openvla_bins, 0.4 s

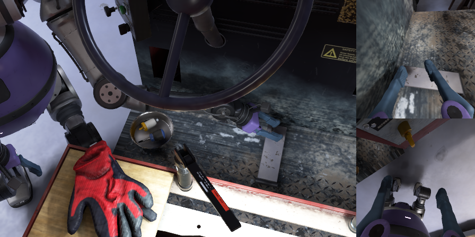R -407 156 1022, 5 55 84, -87 43 -22, 100. L 303 35 1277, 84 36 41, -1 76 -65, 42. Camera 1217, -5 -55 -84

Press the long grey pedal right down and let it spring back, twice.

129 134 138 128 128 128 255 129 135 138 128 128 128 106
